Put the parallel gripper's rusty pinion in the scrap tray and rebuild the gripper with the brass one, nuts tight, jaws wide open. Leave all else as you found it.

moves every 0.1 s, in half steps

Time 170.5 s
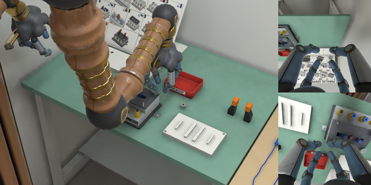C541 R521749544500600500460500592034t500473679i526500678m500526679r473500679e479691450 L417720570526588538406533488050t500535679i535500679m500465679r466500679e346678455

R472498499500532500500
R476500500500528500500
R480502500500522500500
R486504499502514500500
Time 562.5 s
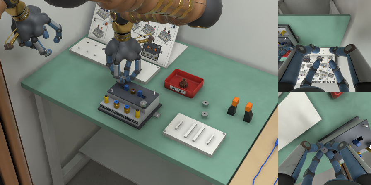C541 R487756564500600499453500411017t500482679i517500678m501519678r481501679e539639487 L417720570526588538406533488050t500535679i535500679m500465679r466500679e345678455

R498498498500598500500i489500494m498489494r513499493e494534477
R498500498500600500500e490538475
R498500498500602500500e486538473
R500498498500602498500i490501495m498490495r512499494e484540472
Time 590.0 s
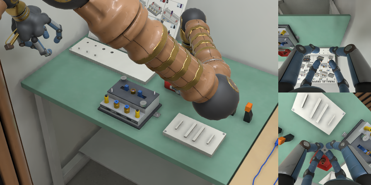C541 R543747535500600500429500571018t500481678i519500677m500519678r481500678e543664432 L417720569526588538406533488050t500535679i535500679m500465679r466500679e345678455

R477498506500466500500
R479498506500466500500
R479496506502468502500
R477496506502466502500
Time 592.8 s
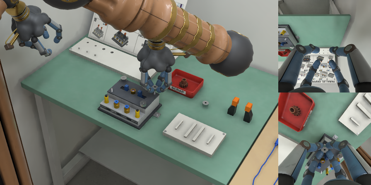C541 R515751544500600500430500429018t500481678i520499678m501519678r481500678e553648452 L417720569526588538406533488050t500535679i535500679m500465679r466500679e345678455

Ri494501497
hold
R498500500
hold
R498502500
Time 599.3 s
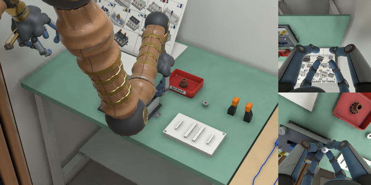C541 R515756544500600499561500421019t500481678i520500678m499520678r481500678e492690443 L417720570526588538406533488050t500535679i535500679m500465679r466500679e346678455

R500500498t500498500i501500500m500502500r498500500
Rt500498500i502500500r498500500
Rm500502500
hold
Rt500498500i501500501r498500500
R498496500i502500501m501502500
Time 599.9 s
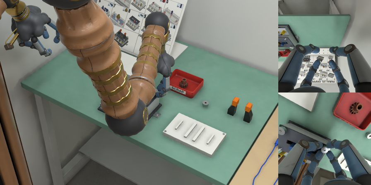C541 R515756544500600499561500421026t500477678i523500678m499523678r477500678e492690443 L417720570526588538406533488050t500535679i535500679m500465679r466500679e346678455

Rm501502501r498500501
R500496498t500499501
R500496498500496500500
R498496498500480500500t500499500
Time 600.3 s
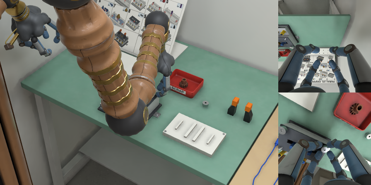C541 R515755544500600499564500423029t500476679i524500678m500525679r476500679e492690443 L417720570526588538406533488050t500535679i535500679m500465679r466500679e346678455

R498498498500458500500
R500498498500432500500
R500498498500412500500e524496496
R500500498500404500500e529494495
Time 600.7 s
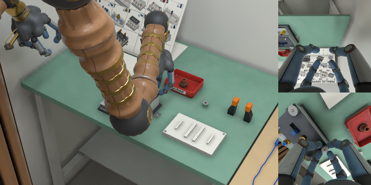C541 R515755544501600499595499468030t500475679i524500678m500525679r475500679e495689443 L417720570526588538406533488050t500535679i535500679m500465679r466500679e346678455

R500500498500402502500e526494496
R498498498500402502500e526492496
R500498498500404500500e530490497
R498500498500404500500e534488497
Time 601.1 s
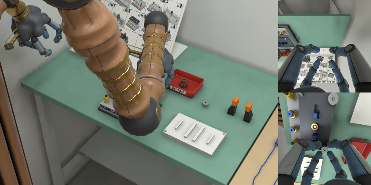C541 R515755544501600500591499541030t500475679i524500678m500525679r475500679e500688441 L417720570526588538406533488050t500535679i535500679m500465679r466500679e346678455

R500498498500404500500e540488498
R500498498500402502500e544486498
R500498498500402502500e548482498
R498498498500404500500e552478499
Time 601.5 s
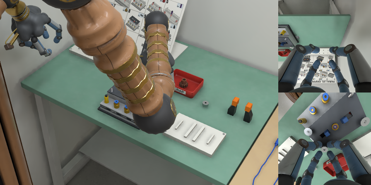C541 R515755544501600500538500592030t500475679i524500678m500525679r476500679e509685440 L417720570526588538406533488050t500535679i535500679m500465679r466500679e345678455

R498498498500404500500e556474501
R498498498500404502500e560470504
R500498498500404502500e562466506
R500498498500402502500e561462510
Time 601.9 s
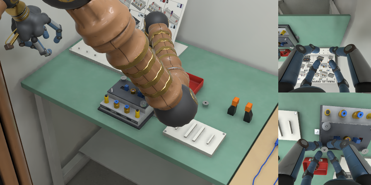C541 R515755544501600500475500597030t500475679i524500678m500525679r476500679e522679440 L417720569526588538406533488050t500535679i535500679m500465679r466500679e345678455

R500498500500402500500e561460512
R498498500500404500500e559458513
R498496498500404502500e557454517
R500496498500404502500
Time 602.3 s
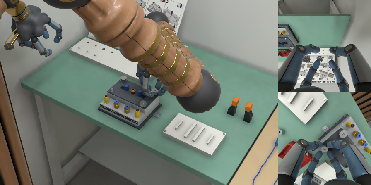C541 R515755544501600501411500545030t500475679i524500678m500525679r476500679e535669443 L417720569526588538406533488050t500535679i535500679m500465679r466500679e345678455

R500498500500404502500
R498500500500404500500
R500498498500402500500
R500498498500402502500
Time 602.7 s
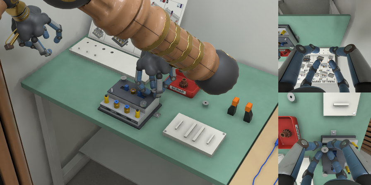C541 R516755544500600500404501472030t500475679i524500678m500525679r476500679e545659448 L417720569526588538406533488050t500535679i535500679m500465679r466500679e345678455

R498498498500404502500
R498498498500404500500
R498498500500406500500
R498498500500424502500
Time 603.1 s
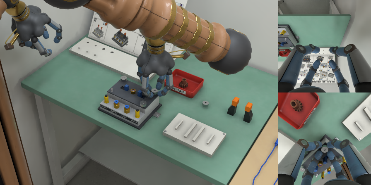C541 R515755544500600500446500416030t500475679i524500678m500525679r476500679e552648454 L417720569526588538406533488050t500535679i535500679m500465679r466500679e345678455

R500498498500446502500
R500500498500472500500
R498502498500492500500
hold
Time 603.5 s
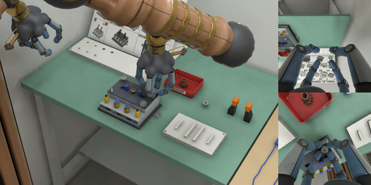C541 R515756544500600500462500407030t500475679i524500678m500525679r476500679e554645456 L417720569526588538406533488050t500535679i535500679m500465679r466500679e345678455

R498500498
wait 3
Rt500504500i496500500m500495500r505500500
hold
Rt500505501m500494500r506500500
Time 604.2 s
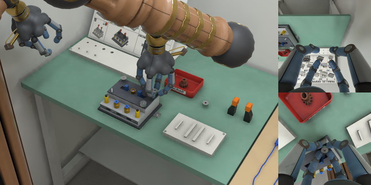C541 R515756544500600500462500408026t500477679i523500679m500523679r477500679e554645456 L417720569526588538406533488050t500535679i535500679m500465679r466500679e345678455

Rt500501500i500501500m500498499r502500499
Rt500503498i495500497m500493496r506500496
Rt500508494i488500493m500486492r513500492
Rt500512493i482500490m500481489r518500489
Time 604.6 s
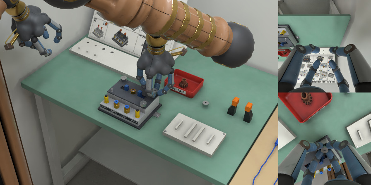C541 R515756544500600500462500408020t500480678i519500677m500519678r481500678e554645456 L417720569526588538406533488050t500535679i535500679m500465679r466500679e345678455

Ri484500491r517500490
Rt500508496i487500494m499485492r514500493
Rt500506497i490500496m499488494r511500495
Ri490500495
Rr511500494
R500498500500512500500
R500498500500532500500e497510494
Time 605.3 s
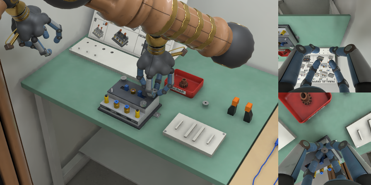C541 R515756544499600500459500409019t500480678i519500678m500519678r481500678e554645456 L417720569526588538406533488050t500535679i535500679m500465679r466500679e345678455

R498496500500558500500t500507496i489500494m499487493r512500493
R498496500500584500500t500509495i487500493m499485492r514500492
R500498500500598498500t500510494i485500491m499483490r516500491
R500496500500602498500i484500491m499482490r517500491
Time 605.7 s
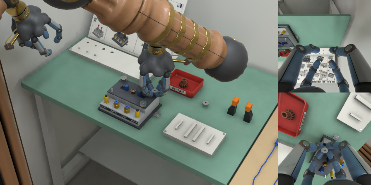C541 R515756544499600500415499447019t500481677i519500677m500519678r482500678e549653451 L417720569526588538406533488050t500535679i535500679m500465679r466500679e345678455

R500496500500604498500
R500496500500604498500
R500496500500602498500
R500496500500602498500
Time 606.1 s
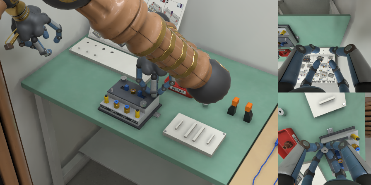C541 R515756544499600500403499523018t500481677i519500678m501519678r482501678e539665445 L417720569526588538406533488050t500535679i535500679m500465679r466500679e345679455

R500496500500602498500e449544483
R500496500500602498500e447542485
R498496498500602498500e443542489
R498496498500602498500i483502490m497483490r515499491e439540490
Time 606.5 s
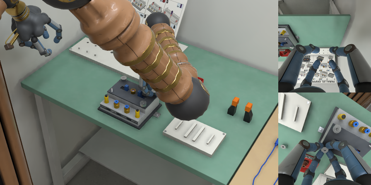C541 R515756544500600500448500585018t500481677i519499678m501519678r482501678e527675441 L417720569526588538406533488050t500535679i535500679m500465679r466500679e345678455

R498498500500602498500e438538494
R498498500500604498500e438534498
R498496500500602498500e440530502
R498496500500602498500e444524503
